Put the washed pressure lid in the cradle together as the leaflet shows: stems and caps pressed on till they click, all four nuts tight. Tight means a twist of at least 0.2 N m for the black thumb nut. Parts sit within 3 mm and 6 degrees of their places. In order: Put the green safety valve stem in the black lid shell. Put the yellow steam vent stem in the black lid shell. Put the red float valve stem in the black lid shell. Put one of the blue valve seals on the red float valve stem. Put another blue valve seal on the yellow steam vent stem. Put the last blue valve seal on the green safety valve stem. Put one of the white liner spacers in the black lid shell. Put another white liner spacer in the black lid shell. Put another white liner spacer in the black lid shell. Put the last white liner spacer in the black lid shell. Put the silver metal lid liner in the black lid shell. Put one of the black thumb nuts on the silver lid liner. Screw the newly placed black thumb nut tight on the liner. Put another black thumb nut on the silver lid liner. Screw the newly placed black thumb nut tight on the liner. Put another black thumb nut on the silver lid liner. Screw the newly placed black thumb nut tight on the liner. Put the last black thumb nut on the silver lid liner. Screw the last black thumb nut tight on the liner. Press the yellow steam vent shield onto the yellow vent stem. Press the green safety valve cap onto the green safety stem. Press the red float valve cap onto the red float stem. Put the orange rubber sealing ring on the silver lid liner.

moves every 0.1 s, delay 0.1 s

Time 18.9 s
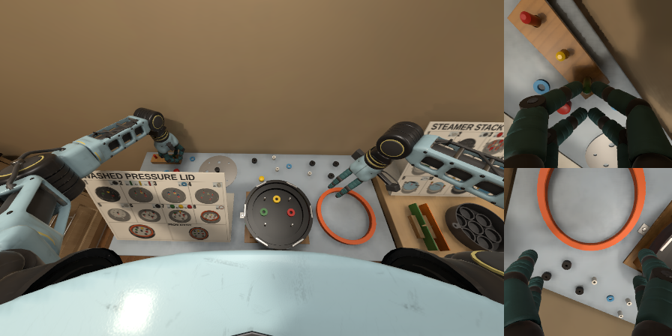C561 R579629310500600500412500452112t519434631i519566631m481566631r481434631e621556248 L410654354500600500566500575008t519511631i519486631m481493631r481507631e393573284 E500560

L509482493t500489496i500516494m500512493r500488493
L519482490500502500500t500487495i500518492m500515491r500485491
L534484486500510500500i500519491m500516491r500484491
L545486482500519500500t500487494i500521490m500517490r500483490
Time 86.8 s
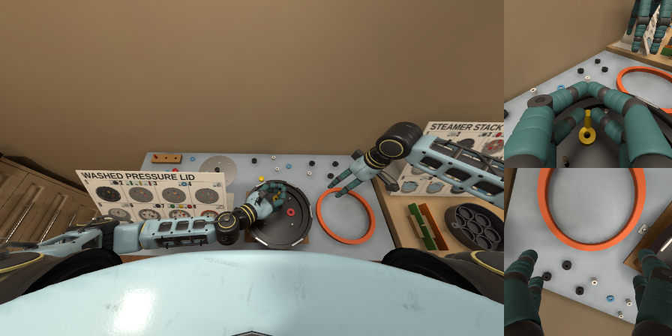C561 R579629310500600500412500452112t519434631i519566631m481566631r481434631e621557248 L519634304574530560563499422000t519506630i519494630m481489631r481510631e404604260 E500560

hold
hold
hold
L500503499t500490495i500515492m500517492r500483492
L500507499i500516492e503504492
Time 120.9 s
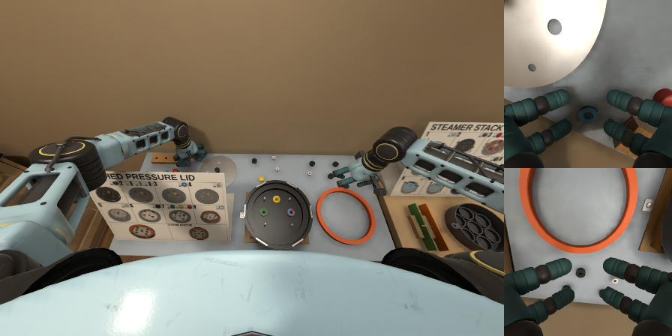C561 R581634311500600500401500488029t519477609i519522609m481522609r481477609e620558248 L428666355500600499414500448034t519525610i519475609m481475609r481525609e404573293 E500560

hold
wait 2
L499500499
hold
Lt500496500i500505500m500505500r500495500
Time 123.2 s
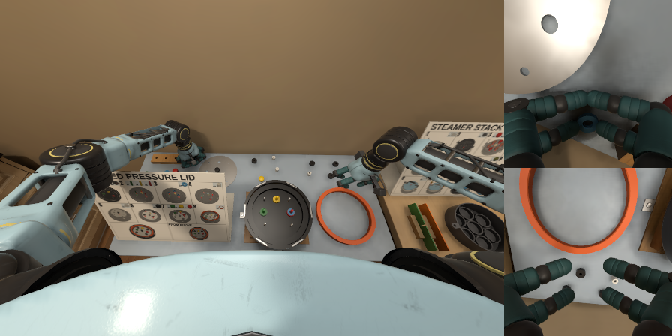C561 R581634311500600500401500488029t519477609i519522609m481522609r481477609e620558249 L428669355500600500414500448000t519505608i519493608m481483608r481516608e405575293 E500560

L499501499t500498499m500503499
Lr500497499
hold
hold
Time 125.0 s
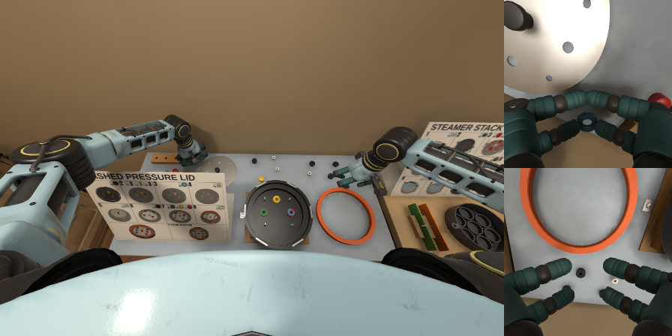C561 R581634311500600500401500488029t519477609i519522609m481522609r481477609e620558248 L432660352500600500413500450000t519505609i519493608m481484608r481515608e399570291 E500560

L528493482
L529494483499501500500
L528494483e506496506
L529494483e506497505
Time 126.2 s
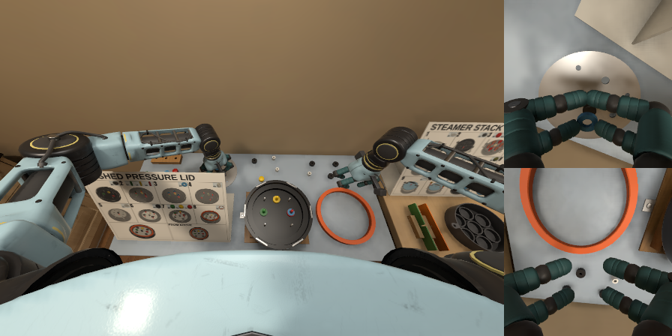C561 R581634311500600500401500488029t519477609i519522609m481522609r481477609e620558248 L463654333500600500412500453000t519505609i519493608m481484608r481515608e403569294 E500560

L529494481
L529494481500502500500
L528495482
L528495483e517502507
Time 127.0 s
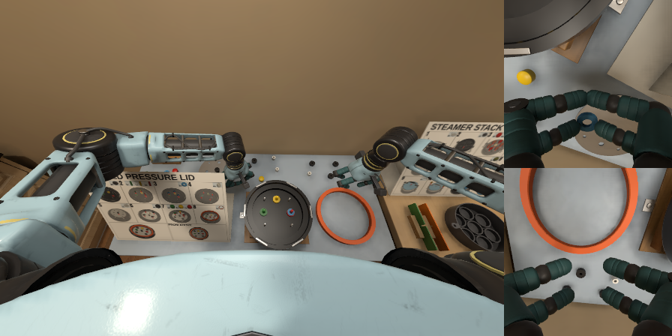C561 R581634311500600500401500488029t519477609i519522609m481522609r481477609e620558248 L483650321500600500410500456000t519505609i519493608m481484608r481515608e414570299 E500560

L528495481
L528495482500501499500
L527495482
L527494482500501499500
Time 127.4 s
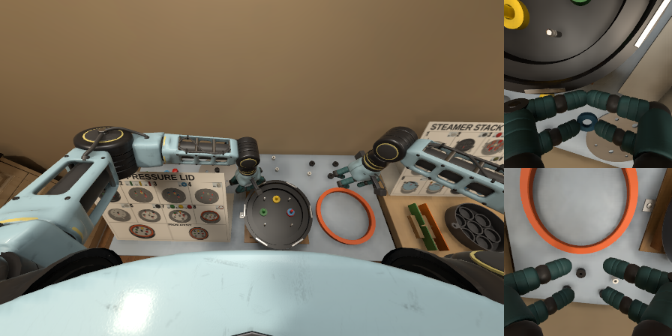C561 R581634311500600500401500488029t519477609i519522609m481522609r481477609e620558248 L493648315500600500410499457000t519505609i519493608m481484608r481515608e421571300 E500560

L527494482
L527494482500502500500
L528494482
L528495481
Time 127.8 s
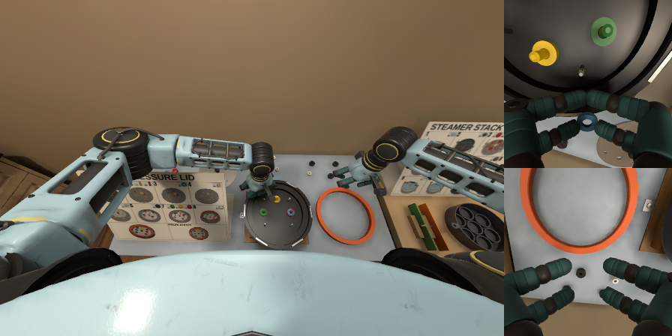C561 R581634311500600500401500488029t519477609i519522609m481522609r481477609e620558248 L503646309500600500409500458000t519505609i519493608m481484608r481515608e429573301 E500560

L528496481
L526496483e525500500
L524496486
L520498489
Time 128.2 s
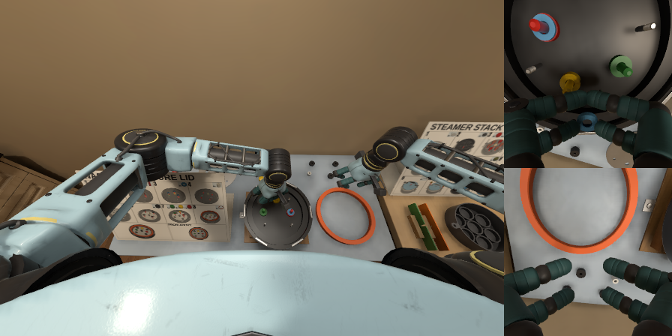C561 R581634311500600500401500488029t519477609i519522609m481522609r481477609e620558249 L513645303500600500409499459000t519505609i519493608m481484608r481515608e438574301 E500560

L516501490
L511502491500501499500
L508501493
hold
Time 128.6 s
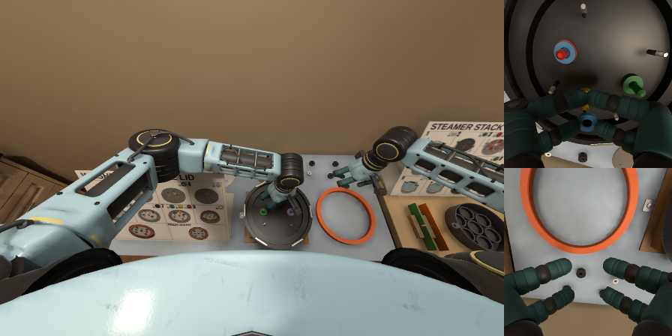C561 R580634311500600500401500488029t519477609i519522609m481522609r481477609e620558249 L519645300500600500409499460000t519505609i519493608m481484608r481515608e444574300 E500560

L501500497
hold
hold
hold
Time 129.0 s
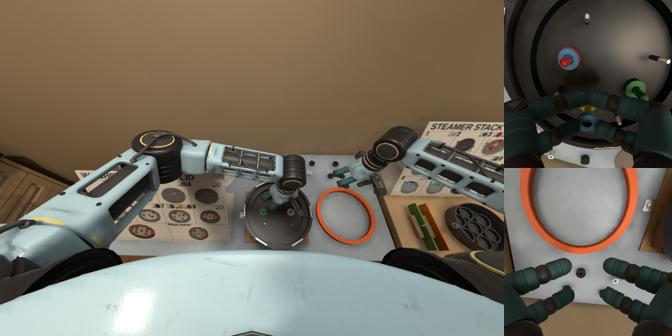C561 R580634311500600500401500488029t519477609i519522609m481522609r481477609e620558249 L521645299500600500408500460000t519505609i519493608m481484608r481515608e445574300 E500560

hold
hold
L498500499
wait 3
L499501499
L499502499
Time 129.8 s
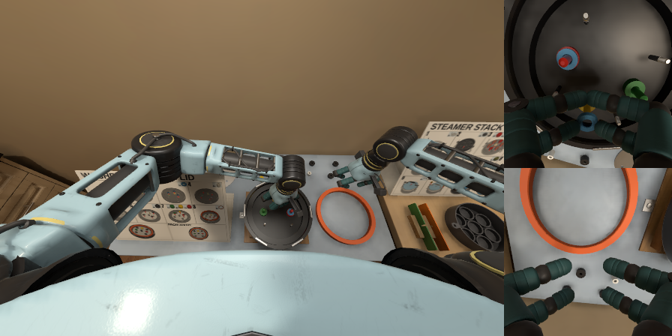C561 R580634311500600500401500488029t519477609i519522609m481522609r481477609e620558249 L520645299500600499408500460000t519505609i519493608m481484608r481515608e445574300 E500560

L498507499
L498510499
L498514499
L499514499
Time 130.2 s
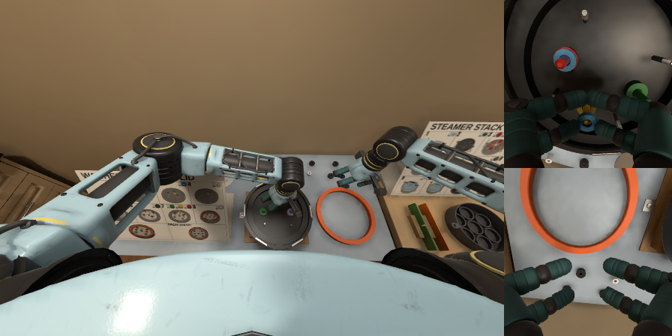C561 R580634311500600500401500488029t519477609i519522609m481522609r481477609e620558249 L520647299500600499408500460000t519505609i519493608m481484608r481515608e445575299 E500560

L499514499
L499511499
hold
L499502499
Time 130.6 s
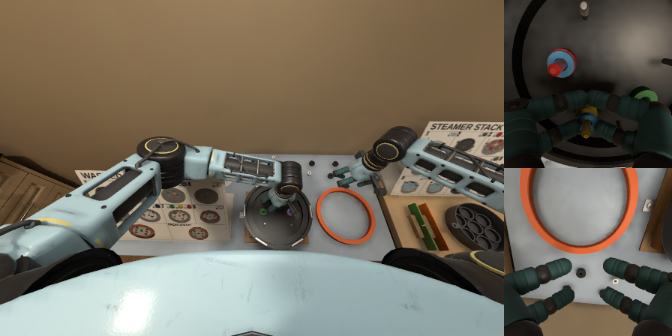C561 R580634311500600500401500488029t519477609i519522609m481522609r481477609e620558249 L520652299500600499408500460000t519505609i519493608m481484608r481515608e446577298 E500560

hold
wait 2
Lt500500499i500502499m500502499r500499499
L498498499t500507500i500495500m500499500r500502500
L498496499t500513500i500487501m500495501r500506501
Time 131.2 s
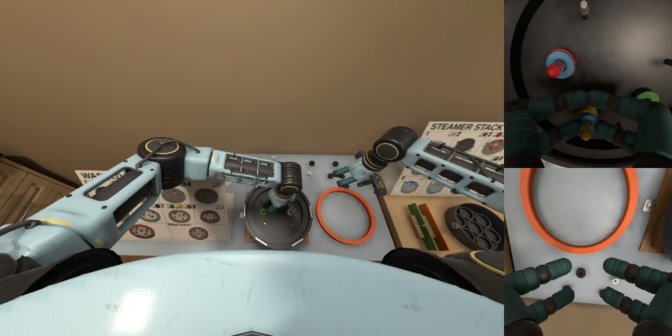C561 R580634311500600500401500488029t519477609i519522609m481522609r481477609e620558249 L520653298500600499408500460000t519505609i519493608m481484608r481515608e446578298 E500560

L499492500t500515500i500485500m500494501r500508501
L499486500i500489500m500495501r500506501
L499481500t500506500
L493478505i500498500
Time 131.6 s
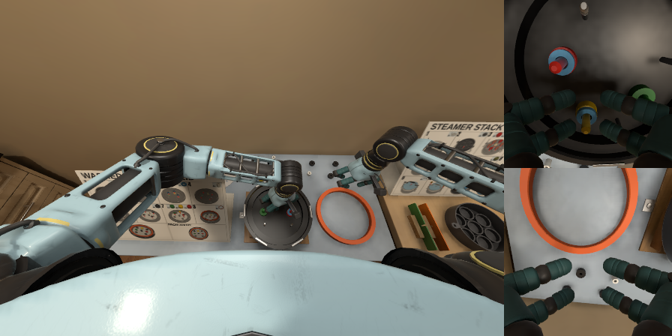C561 R580634311500600500401500488029t519477609i519522609m481522609r481477609e620558249 L520650299500600500408500460025t519520609i519479609m481479609r481521609e445577299 E500560

L485477514t500503501i500497501m500497501r500503501
L471482529500504500500
L459489541499508500500e466483508
L450496548499513500500t500501500
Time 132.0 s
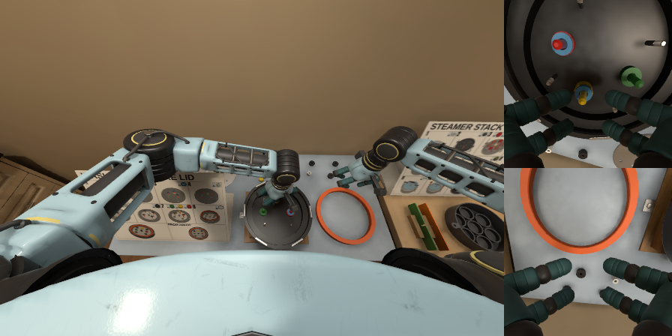C561 R580634311500600500401500488029t519477609i519522609m481522609r481477609e620558249 L516643303501600500408500461032t519524609i519476609m481476610r481524609e440573301 E500560

L446500548499516500500m500499500
L441503543499518500500
L436505539499520500500
L431506532499521501500
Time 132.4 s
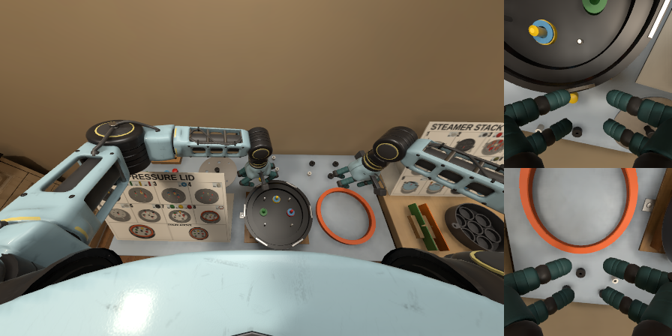C561 R581634311500600500401500488029t519477609i519522609m481522609r481477609e620558248 L501643318501600498403500476034t519525609i519475610m481475610r481525610e426569302 E500560

L427507525499522501500
L425507518499523501500e454490485
L424506512499523500500e455489482
L423506508499523500500e456488479
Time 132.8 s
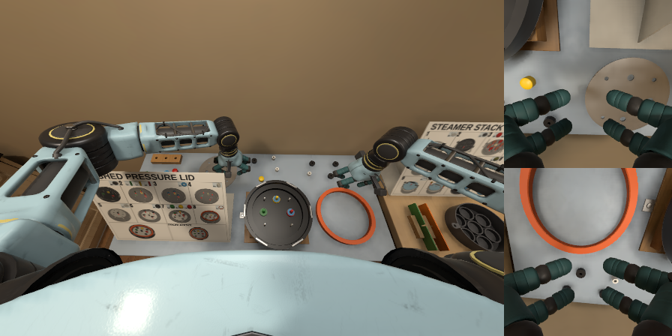C561 R581634311500600500401500488029t519477609i519522609m481522609r481477609e620558248 L474645330500600496400500504034t519525609i519475610m481475610r481525610e409566298 E500560

L422506504498523501500
L422505503498523501500
L422505503499523501500
L422505504499522502500
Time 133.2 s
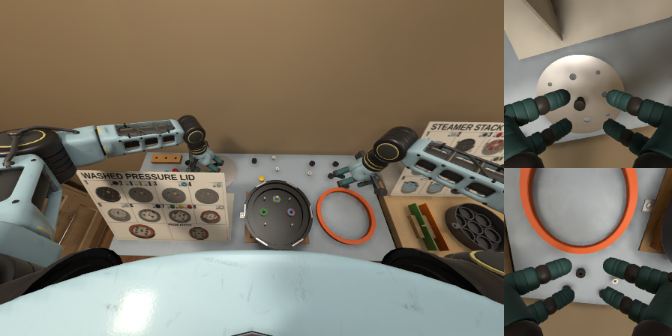C561 R581634311500600500401500488029t519477609i519522609m481522609r481477609e620558248 L447647333499600495405501532034t519525609i519475610m481475610r481525610e394562290 E500560

L423506504499521502500
L425507504499519502500
L426508504499517501500e485496483
L432510502499513501500e489496487
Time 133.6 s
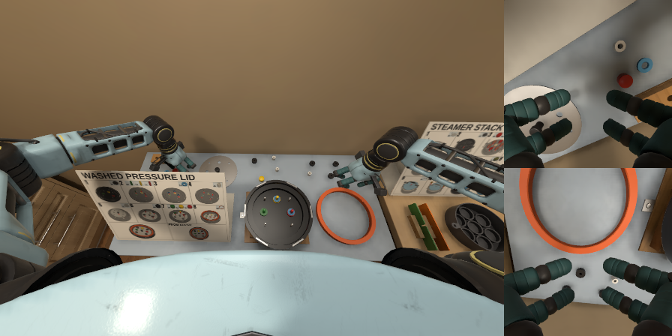C561 R581633311500600500401500488029t519477609i519522609m481522609r481477609e621558248 L424649335497600494415500553034t519525609i519475610m481475610r481525610e384561281 E500560

L440511500500510501500
L456514500
L471515500
L486511500
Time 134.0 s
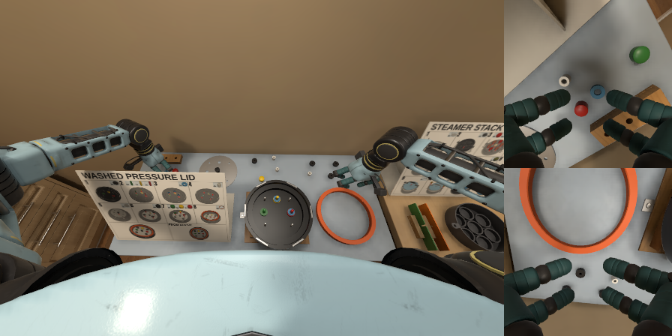C561 R581634311500600500401500488029t519477609i519522609m481522609r481477609e621558248 L399654336495600494425501566034t519525609i519475610m481475610r481525610e381560277 E500560

hold
hold
hold
hold
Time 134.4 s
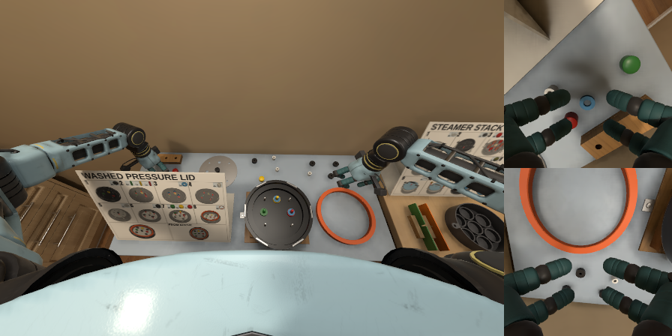C561 R581634311500600500401500488029t519477609i519522609m481522609r481477609e621558248 L395657336495600494425500566034t519525609i519475610m481475610r481525610e381561277 E500560

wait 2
L501499500
hold
L501499499
hold
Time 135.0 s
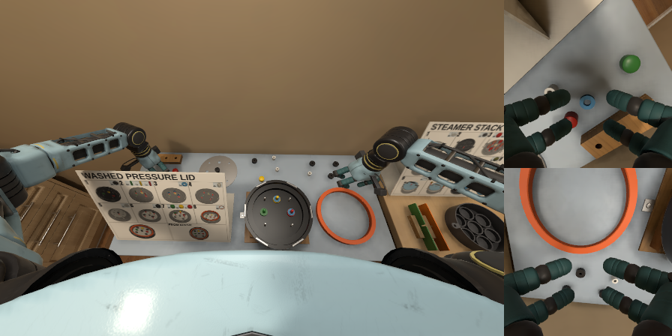C561 R581634311500600500401500488029t519477609i519522609m481522609r481477609e621558248 L395656337495600494425500566034t519525609i519475610m481475610r481525610e381561277 E500560

hold
L500500499
R500500499
Re499497502 L500501499e503498503
Re499494503 Le505495505
R500500499e498491504 Le507492506
Re497490504 Le508491507
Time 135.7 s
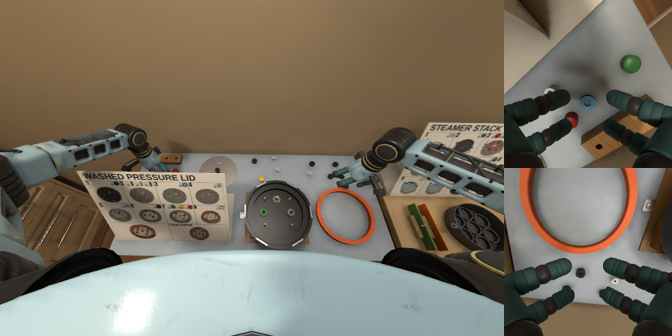C561 R581635311500600500401500488029t519477609i519522609m481522609r481477609e621559249 L395658336495600494425500566034t519525609i519475610m481475610r481525610e382562277 E500560

Re497489504 Le509490507
Re497490503 L500499499e509490506
R500499499e497491503 Le508492505
Re498492502 L500498499e507493504
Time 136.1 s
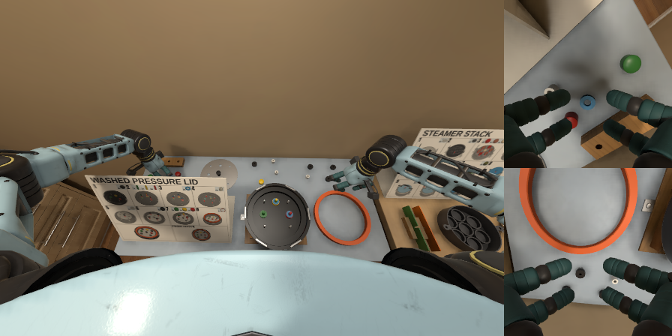C561 R581642311500600500401500488029t519477609i519522609m481522609r481477609e620562250 L395665337495600494425500566034t519525609i519475610m481475610r481525610e384565279 E500560

R500498499
hold
R500499499
hold
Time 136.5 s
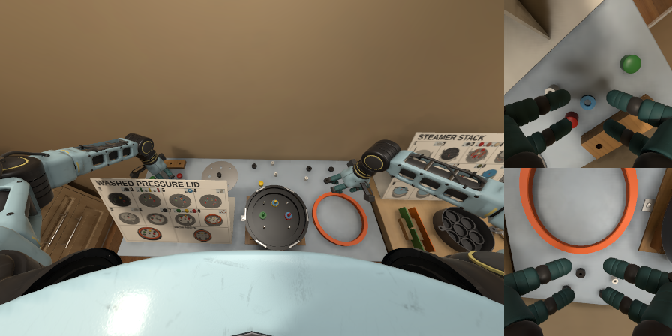C561 R581646311500600500401500488029t519477609i519522609m481522609r481477609e619564250 L395669336495600494425500566034t519525609i519475610m481475610r481525610e386568280 E500560

hold
L500508499500502500500
L500516499500503500500
L500524499500503500500
L499526499500503501500
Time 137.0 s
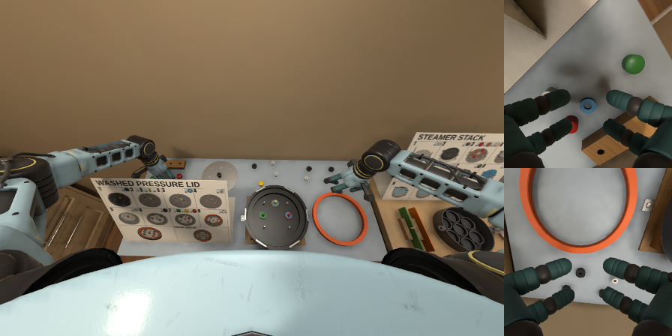C561 R581646311500600500401500488029t519477609i519522609m481522609r481477609e619564250 L395672337495600494426500567034t519525609i519475610m481475610r481525610e387569281 E500560

L499524498
L500518499
L500510499
hold
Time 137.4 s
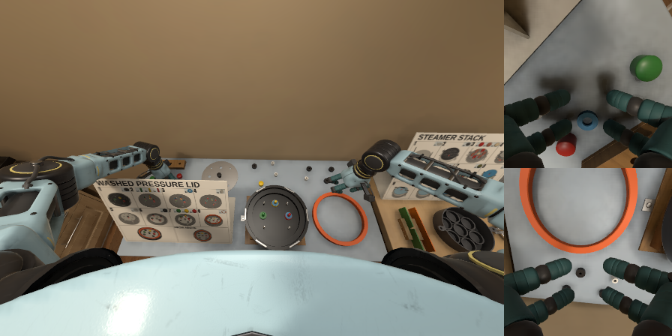C561 R581646311500600500401500488029t519477609i519522609m481522609r481477609e619564250 L395681336494600494428500569034t519525609i519475610m481475610r481525610e392575283 E500560

hold
hold
L500500499r500501500
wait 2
Lt500495500i500504500m500505500r500496500
hold
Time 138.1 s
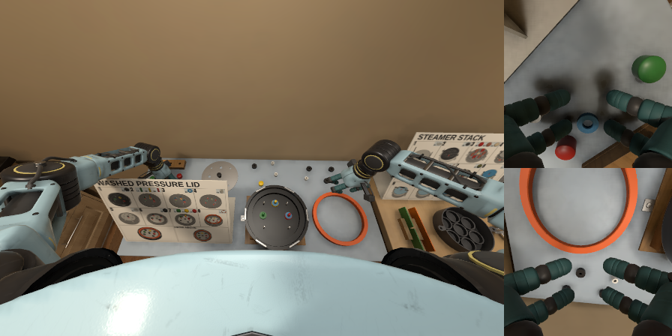C561 R581646311500600500401500488029t519477609i519522609m481522609r481477609e619564250 L395681337494600494428500569033t519525609i519475610m481475609r481525609e393576283 E500560

Lt500495500i500506500m500505500r500495500
Lt500495500i500506500m500505500r500495500
Lt500495500i500505500m500505500r500495500
Lt500495500i500505500m500505500r500495500
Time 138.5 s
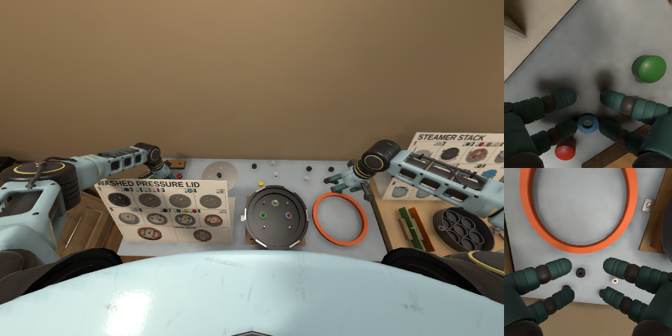C561 R581646311500600500401500488029t519477609i519522609m481522609r481477609e619564250 L395681337494600494428500569020t519518609i519482610m481482609r481519609e393576283 E500560

Lt500495500i500505500m500501500r500499500
Lt500495500i500505500m500499500r500501500
Lt500495500i500505500
Lt500495500i500505500
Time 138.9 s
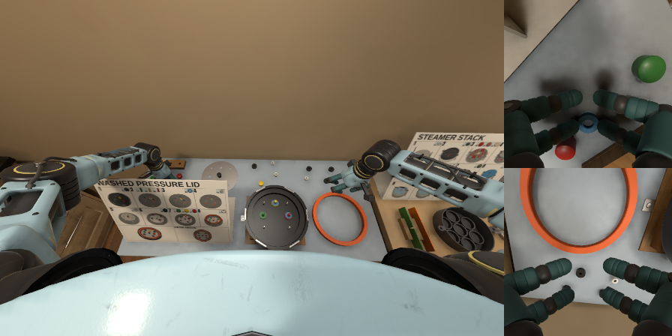C561 R581646311500600500401500488029t519477609i519522609m481522609r481477609e619564250 L395681337494600494428500569008t519512609i519488610m481483609r481518609e393576283 E500560

Lt500495500i500505500
Lt500495500i500505500
Lt500500499i500501499m500502499r500498499
L500500499t500499498i500502497m500504498r500496498
Li500503496m500505497r500495497
L500500499t500498499m500505498r500495498
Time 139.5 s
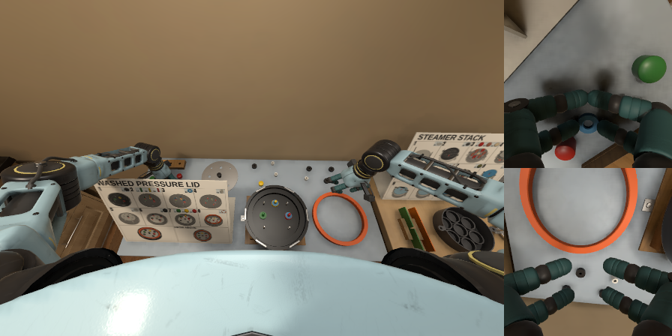C561 R581646311500600500401500488029t519477609i519522609m481522609r481477609e619564250 L395681337494600494428500569000t519507609i519493609m481483609r481518609e393576283 E500560

Lt500498499i500503498
L500501499
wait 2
L500500499500498500500
L500498500500497499500
L500495500
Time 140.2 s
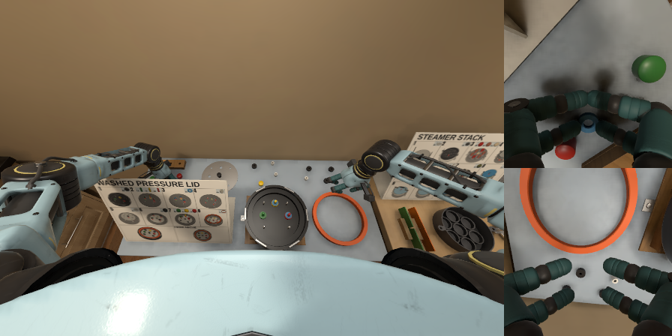C561 R581646311500600500401500488029t519477609i519522609m481522609r481477609e619564251 L395681337494600494428499569000t519506608i519493608m481485608r481516608e392576283 E500560

L500492499
L500489499
L500487498
L503486498
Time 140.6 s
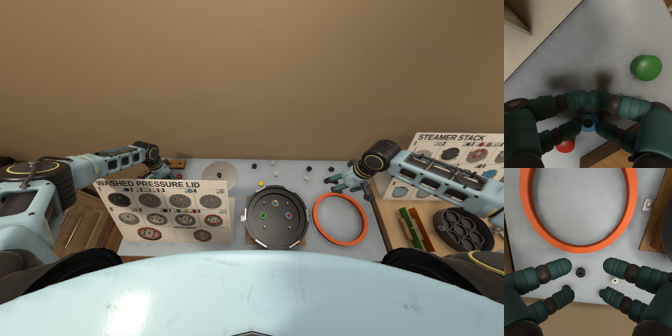C561 R581646311500600500401500488029t519477609i519522609m481522609r481477609e619564250 L395679337495600494426500567000t519506608i519493608m481485608r481516608e391574282 E500560

L507486498
L513486498
L518486497499499500500
L524488496499497500500
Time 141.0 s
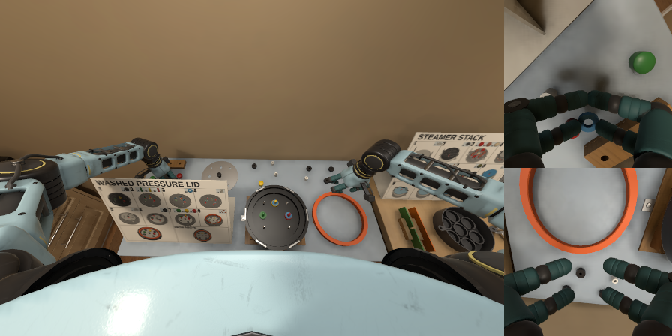C561 R581646311500600500401500488029t519477609i519522609m481522609r481477609e619564250 L398674336495600494426500567000t519506608i519493608m481485608r481516608e389571281 E500560

L528490496500494500500
L531492496500492500500
L531492496500491500500
L532493495500490500500e506498508
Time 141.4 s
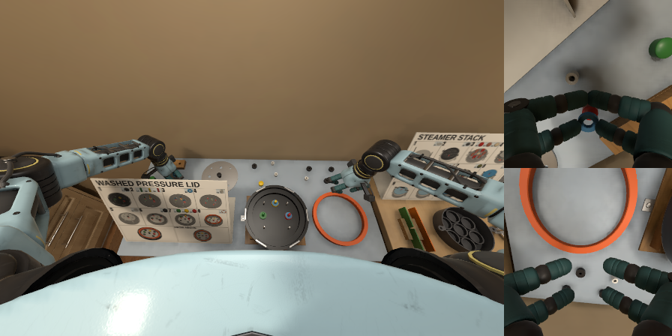C561 R581646311500600500401500488029t519477609i519522609m481522609r481477609e619564250 L406671335495600494422500563000t519506608i519493608m481485608r481516608e388569282 E500560

L532495495500489500500e507499508
L532496494500488500500e508499509
L532496494500488499500
L531495494500488499500
